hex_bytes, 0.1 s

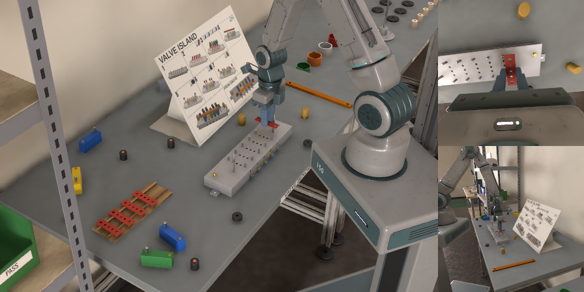R 145 1064 1489, 0 100 1, 58 0 82, 21. Base. Camera 1148, 0 62 79, 100 0 0

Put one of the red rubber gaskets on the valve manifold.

7EC79E8148137F47E0FFF800800800
